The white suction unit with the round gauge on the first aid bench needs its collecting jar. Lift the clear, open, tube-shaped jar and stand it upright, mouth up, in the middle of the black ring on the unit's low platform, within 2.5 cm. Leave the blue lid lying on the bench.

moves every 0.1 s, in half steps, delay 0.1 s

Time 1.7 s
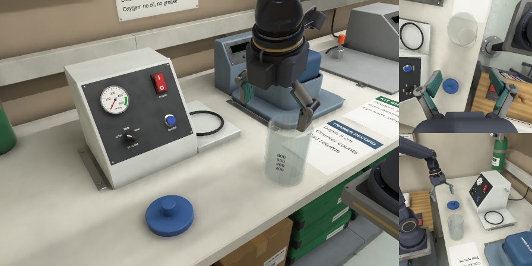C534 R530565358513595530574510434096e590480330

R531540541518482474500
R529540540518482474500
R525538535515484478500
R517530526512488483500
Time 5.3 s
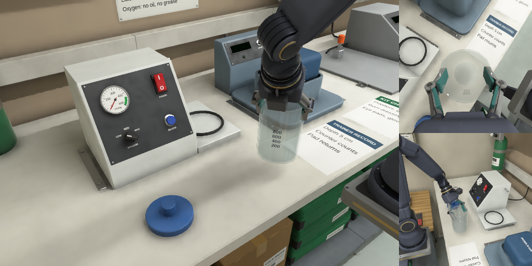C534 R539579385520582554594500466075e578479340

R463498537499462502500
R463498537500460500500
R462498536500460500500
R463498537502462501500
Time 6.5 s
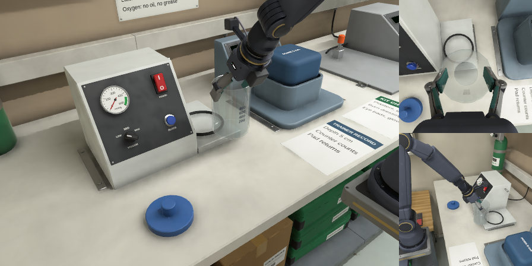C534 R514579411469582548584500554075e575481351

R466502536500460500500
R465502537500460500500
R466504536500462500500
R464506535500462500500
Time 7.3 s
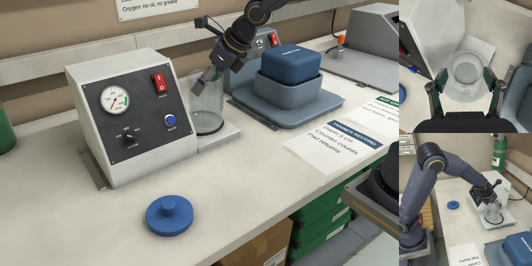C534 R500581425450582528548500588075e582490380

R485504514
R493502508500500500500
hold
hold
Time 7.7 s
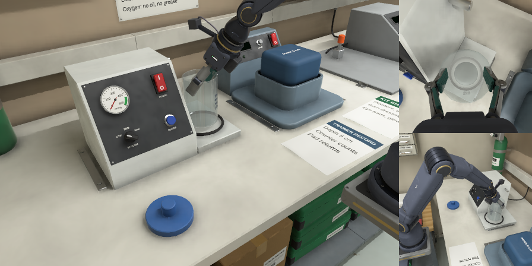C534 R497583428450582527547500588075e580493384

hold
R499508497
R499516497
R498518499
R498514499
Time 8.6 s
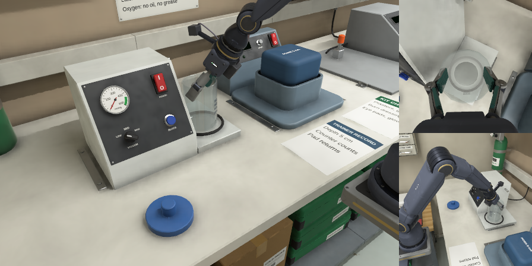C534 R497586428449582527547499588075e578494385

R502502501498500499521
hold
hold
R500502500
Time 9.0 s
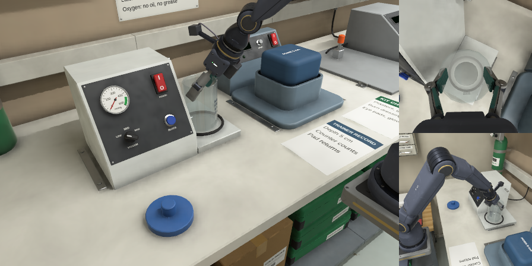C534 R497586428449582527547500588080e578494385

hold
hold
hold
hold
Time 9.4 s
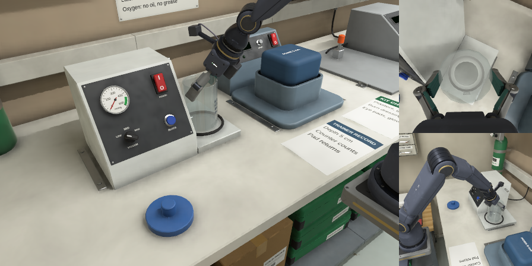C534 R497586428450582527547500588096e578494385

R500494500
R505462497
R512428495
R515410492e553480470
R513408491e547482471
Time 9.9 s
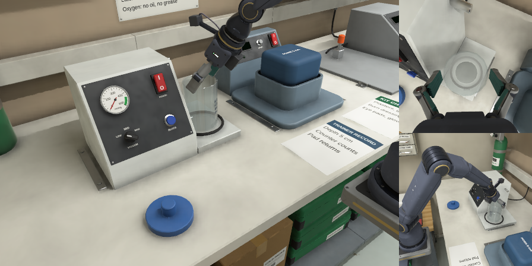C534 R498578427450582527547500588096e583492382

R508440496e527490479
R503480499e510498495
hold
hold
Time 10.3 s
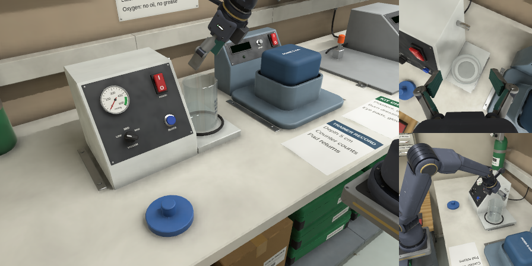C534 R500565426450582527547500588096e589490378

hold
hold
hold
hold
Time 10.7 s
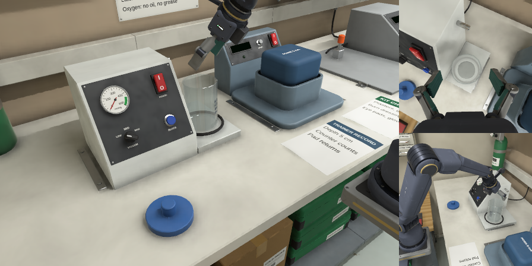C534 R500565426450582527547500588096e589490378

hold
hold
hold
hold
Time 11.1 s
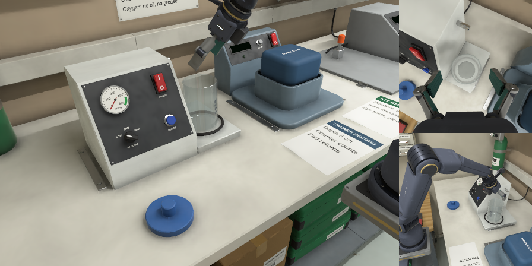C534 R500565426450582527547500588096e589490378

done
